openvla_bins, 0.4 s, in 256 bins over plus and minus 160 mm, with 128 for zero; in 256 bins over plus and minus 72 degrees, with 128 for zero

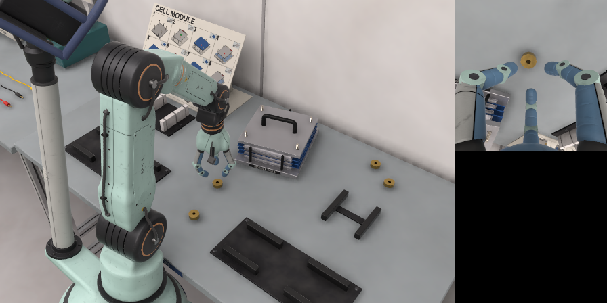R -36 48 1341, 3 74 67, -86 -33 40, 45, tips 0 -30 147, 26 15 147, -26 15 147. Base. Camera 991, -2 -75 -66

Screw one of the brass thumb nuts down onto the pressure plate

128 132 130 127 126 126 80 128 128 128 128 128 128 128 128 128 128 128 128
